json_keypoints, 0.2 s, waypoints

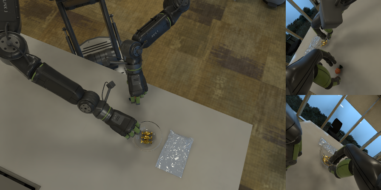R 680 6 799, 33 27 -90, 69 58 43, 1, tips 15 38 124, 24 53 125, 6 54 125, -10 40 63, -21 39 57. L 530 58 781, 0 0 -100, -99 17 0, 39, tips 15 -20 124, 24 -74 125, 7 -74 125, -10 -40 66, -22 -39 60. Camera 843 -54 1621, -33 17 -93, 38 93 3
{"right": {"points": [640.6, -26.8, 907.4, 672.7, 0.2, 794.5, 687.1, 12.2, 803.4], "thumb": [15.1, 37.6, 124.2], "index": [24.2, 52.9, 125.2], "middle": [6.0, 53.8, 125.0], "ring": [-9.9, 39.9, 63.1], "little": [-21.1, 39.3, 56.7]}, "left": {"points": [529.7, 58.6, 901.3, 500.9, 63.4, 781.2, 559.4, 53.4, 781.4], "thumb": [15.1, -19.8, 124.1], "index": [23.6, -74.1, 125.2], "middle": [6.7, -74.2, 124.8], "ring": [-10.2, -40.4, 66.3], "little": [-21.7, -39.3, 59.9]}}

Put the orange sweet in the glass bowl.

{"right": {"points": [640.5, -26.8, 908.5, 673.0, 0.4, 795.7, 686.8, 12.0, 804.3], "thumb": [15.3, 44.4, 122.5], "index": [23.4, 49.6, 123.9], "middle": [5.6, 51.3, 124.1], "ring": [-9.9, 40.0, 59.1], "little": [-21.2, 40.4, 54.2]}, "left": {"points": [530.9, 57.4, 892.3, 501.4, 63.1, 772.4, 559.9, 52.6, 772.2], "thumb": [15.1, -19.6, 124.1], "index": [23.3, -74.0, 124.9], "middle": [6.8, -74.4, 124.9], "little": [-21.2, -39.4, 59.6]}}
